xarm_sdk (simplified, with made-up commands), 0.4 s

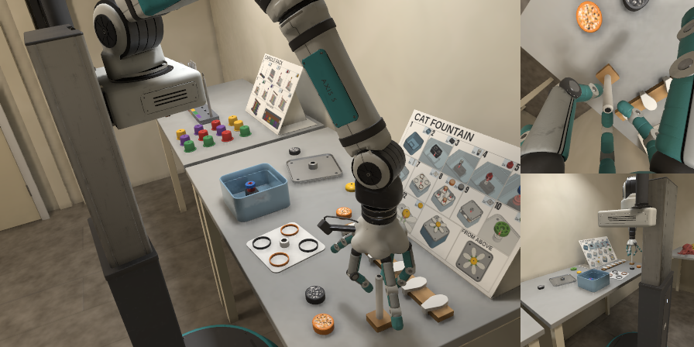R 301 -503 110, 0 0 -100, 98 -18 0, 31, tips 0 -23 146, 112 -37 129, 14 19 147, -14 19 147, -113 -37 129. Base. Camera -122 -983 686, 36 82 -45, 87 -46 -14
arm.set_servo_cartesian([300.9, -503.4, 110.3, -179.8, 0.0, 79.8])
arm.set_gripper_position(165)
arm.move_thumb(0.0, -23.5, 146.5)
arm.move_index(112.5, -36.6, 129.2)
arm.move_middle(13.7, 18.9, 146.7)
arm.move_ring(-13.5, 18.9, 146.7)
arm.move_little(-112.6, -36.6, 129.1)
base.move(0.0, 0.0, 0.0)

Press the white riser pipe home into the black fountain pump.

arm.set_servo_cartesian([300.9, -503.3, 110.4, -179.8, -0.1, 79.6])
arm.set_gripper_position(77)
arm.move_thumb(0.0, -14.7, 146.5)
arm.move_index(113.2, -36.9, 129.4)
arm.move_middle(8.7, 11.7, 146.8)
arm.move_ring(-8.6, 12.3, 146.8)
arm.move_little(-112.9, -36.6, 128.8)
base.move(0.0, 0.1, 0.0)
